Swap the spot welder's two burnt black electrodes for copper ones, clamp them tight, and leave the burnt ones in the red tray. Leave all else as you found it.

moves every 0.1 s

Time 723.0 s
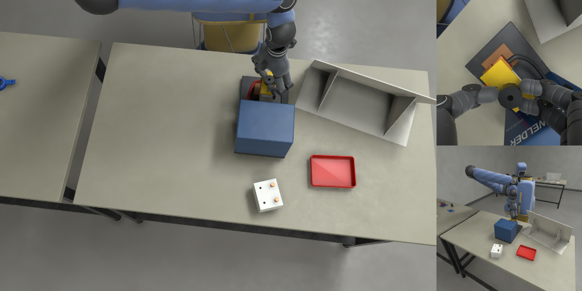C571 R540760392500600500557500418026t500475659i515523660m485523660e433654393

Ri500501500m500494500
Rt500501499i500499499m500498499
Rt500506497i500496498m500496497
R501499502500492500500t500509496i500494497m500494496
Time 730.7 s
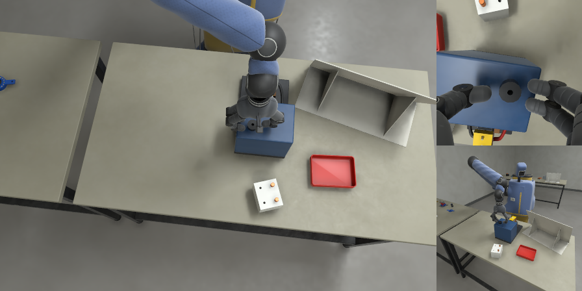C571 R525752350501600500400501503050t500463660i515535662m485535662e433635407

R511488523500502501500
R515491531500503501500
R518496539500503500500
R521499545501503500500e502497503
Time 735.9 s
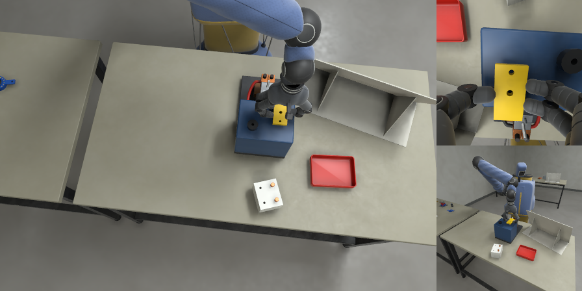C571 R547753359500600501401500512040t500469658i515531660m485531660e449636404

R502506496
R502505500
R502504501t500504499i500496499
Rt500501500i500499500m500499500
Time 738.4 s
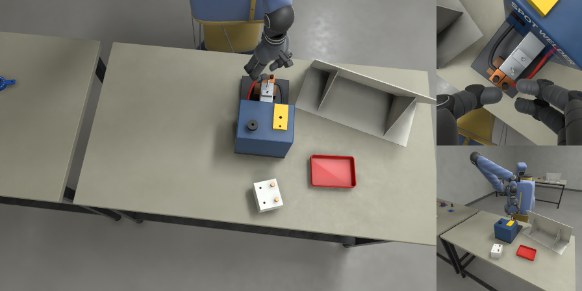C571 R537754398500600499415500447017t500479658i515519660m485519660e435627416

R497505521501491500500t500501501i500500501m500500501e495500502
R498502511501495500500
Ri500501500
R501500501
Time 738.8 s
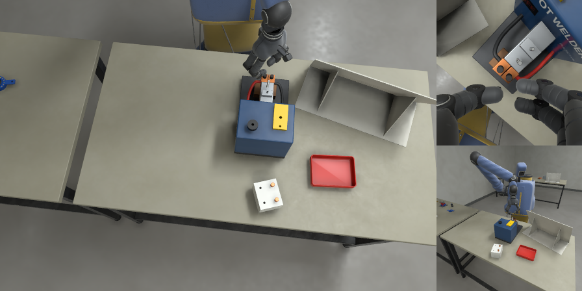C571 R537755402500600500419500442017t500480659i515519660m485519660e434626417

hold
hold
hold
R501505501
R501511501
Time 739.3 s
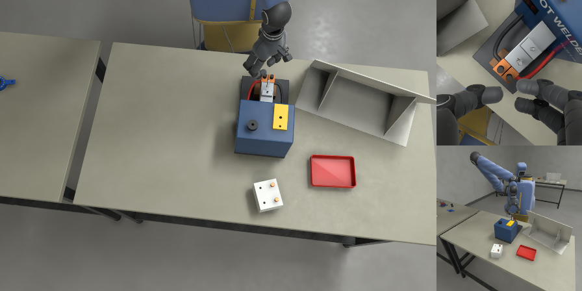C571 R537756402500600500419500442017t500480659i515519660m485519660e434627416

R501516501
R501517501
R501516502
R501515502
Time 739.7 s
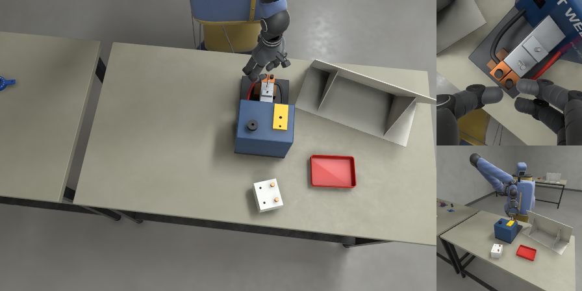C571 R537764402500600500419500442017t500480659i515519660m485519660e436630412

R501512501
R501509501
R501506501
R501504501e502501498
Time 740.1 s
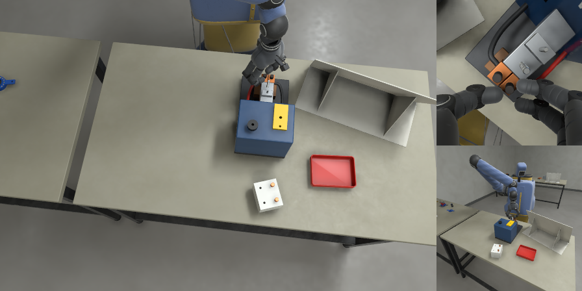C571 R537768402500600500419500442017t500480659i515519660m485519660e437633409

hold
hold
Rt500499500
Rt500504500i500495500m500495499
hold
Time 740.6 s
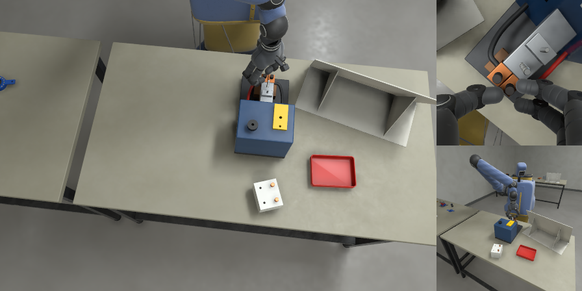C571 R537769402500600500419500442013t500482658i515517660m485517660e438632409

Rt500504500m500495499
Rt500497500i500496500m500495500
Ri500496501
Ri500501501m500496501
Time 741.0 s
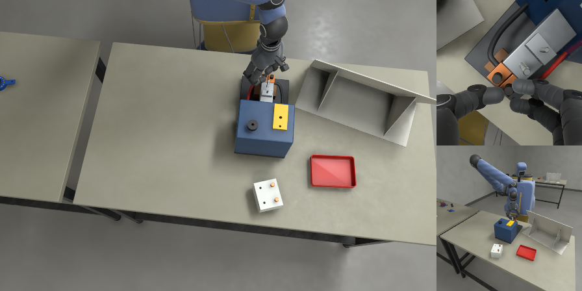C571 R537769402500600500419500442009t500481658i515513660m485511660e438632409

Rm500495501
Rt500501500i500500501m500501500
Rt500503499i500498499m500500498
Rt500505499i500496499m500499498
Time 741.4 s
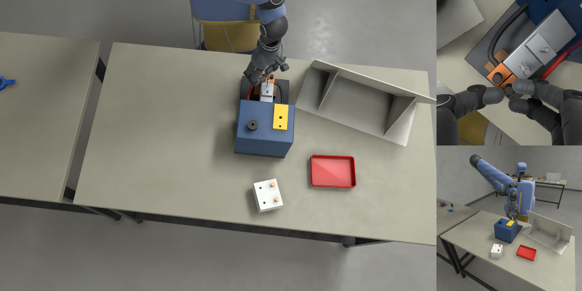C571 R537769402500600500419500442007t500482658i515513659m485510659e438632409

Rt500506498i500495498m500497498
hold
Ri500495498m500497499
Rt500504499
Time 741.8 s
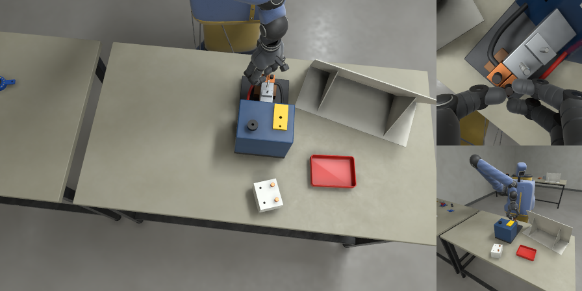C571 R537769402500600500419500442003t500484657i515513659m485507658e438632409

Ri500494498
R501500501
Rt500504498m500499500
Ri500493498
hold
R501499501
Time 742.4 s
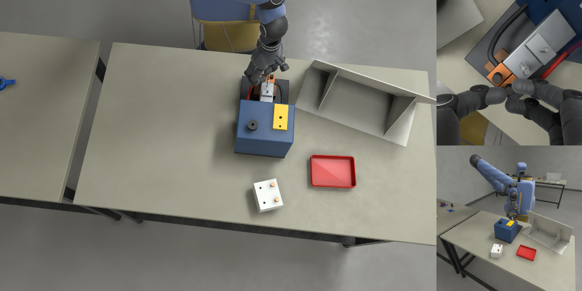C571 R537769402500600500419500442002t500485658i515513660m485505658e438632409

R501497501
R501494501
R501490501
R501488502t500505498i500492496m500499500
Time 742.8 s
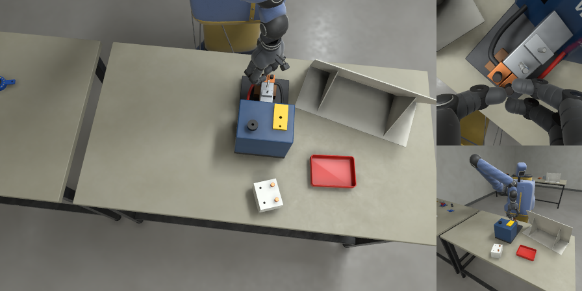C571 R537767402500600500419500442001t500485658i515513661m485505658e437631410

R501488502
R501488501
R502489501
R502493501
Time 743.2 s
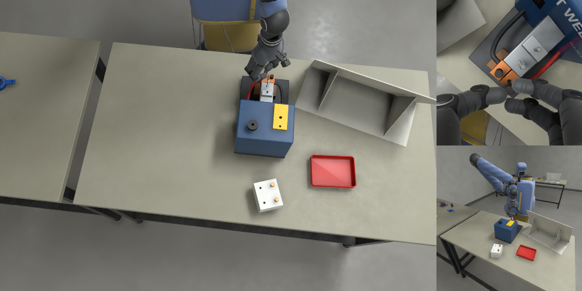C571 R537762402500600500419500442001t500485658i515513661m485504658e436630412

R501497501
hold
hold
R501491502t500504498
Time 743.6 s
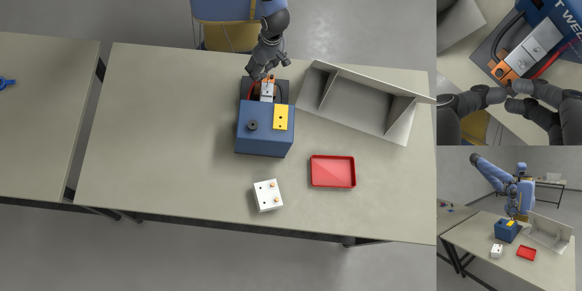C571 R537762402500600500419500442001t500485658i515513661m485504658e436629413

R501482502i500493497m500501501
R501474501t500503499e493489514
R501469501e493487517
R503466499499500500500e494487517
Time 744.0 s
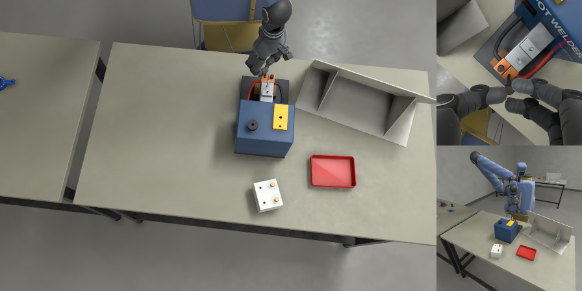C571 R537752402500600500419500442001t500485659i515513661m485505658e433625418

R506465495498500499500e495488516
R511465490497500498500t500503498e498488516
R516465484495500497500
R522471478493501496500
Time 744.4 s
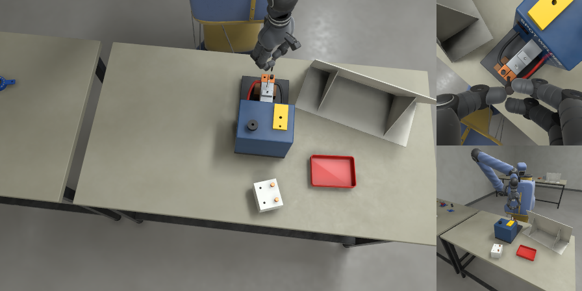C571 R541737397503600495419500442001t500485659i515512661m485505658e433619426

R526479473491501495500
R529490470490501494500
R530500468490501494500
R531509466490501494500e519507486
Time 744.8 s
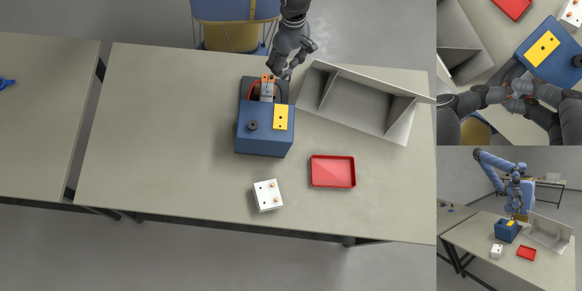C571 R553732384511598483418499443001t500485659i515512661m485505658e439619424

R533515465490501494500e520510483
R533519466490501493500e520513480
R532520466490501493500e519516479
R530523468489501493500
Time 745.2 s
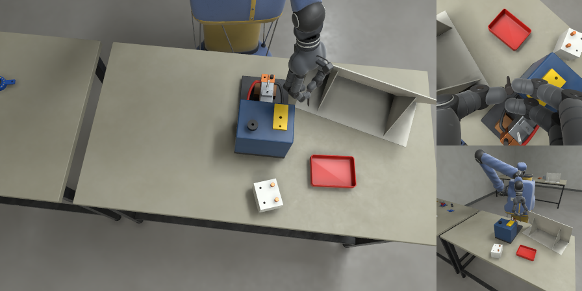C571 R566739368519594470417499445001t500485659i515512661m485505658e449623417

R529526469489501493500
R529529470490500493500
R529531470490500493500
R528532470489501493500
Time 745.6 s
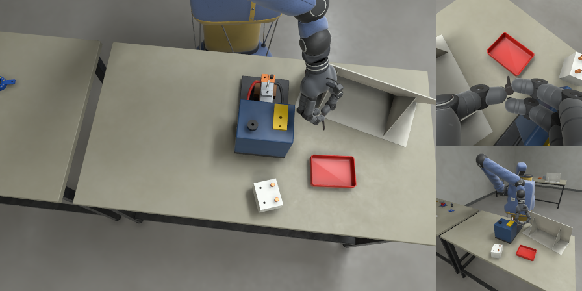C571 R579751354526587458416499446001t500485659i515512661m485505658e458632407

R528532471489501493500e525525477
R528532471490501493500e525527478
R528531471490501493500e524530477
R526530473491500493500e521531478
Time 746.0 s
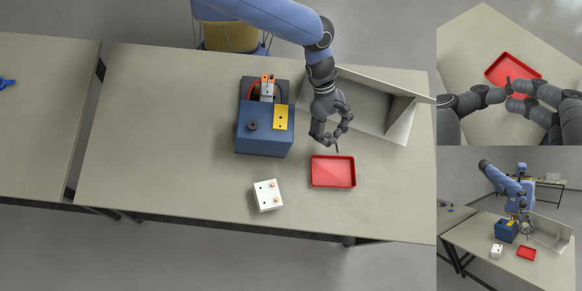C571 R591765340533577446415499447001t500485659i515512661m485505658e469643398

R523526476491500494500t500502499i500493496
R518521482493500495500
R514515487495500496500
R507508494497500498500
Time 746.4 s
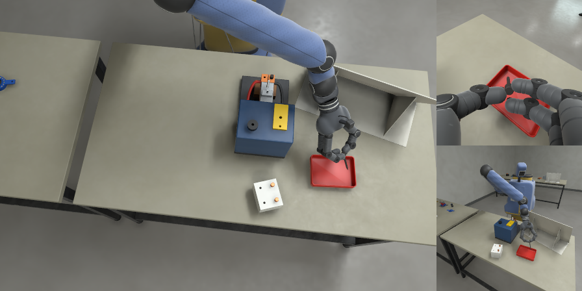C571 R599774331538570439415500448001t500485659i515512661m485505658e476652392

R503503499498500499500
hold
hold
R503504498
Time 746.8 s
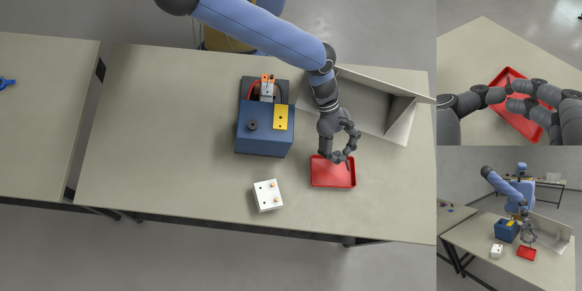C571 R600775330538568438415500448001t500485659i515512661m485505658e477653392

R506510495
R508515493
R507518494
R506518495
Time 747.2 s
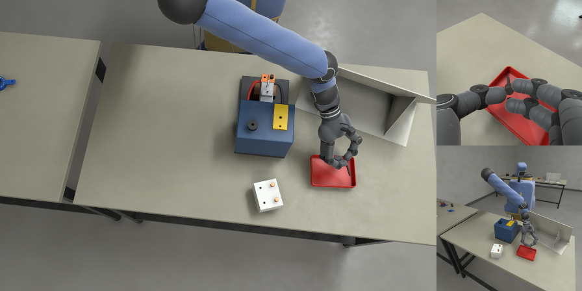C571 R602781327538568438415500448001t500485659i515512661m485505658e480658389

R505517497
R503515500
R501512501
R500510501
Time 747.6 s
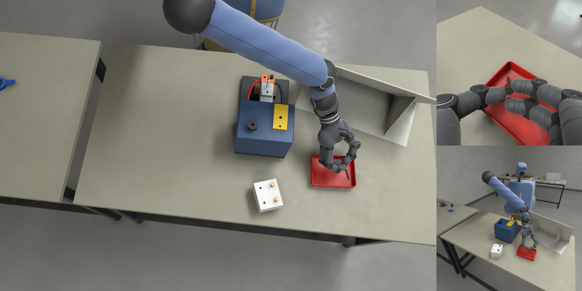C571 R603788326538568438415500448001t500485659i515512661m485505658e482663386

R500507501t500502499i500495497
Rt500501500i500498499
R501500500t500499500i500501500m500501500
Rt500498500i500502500m500503500
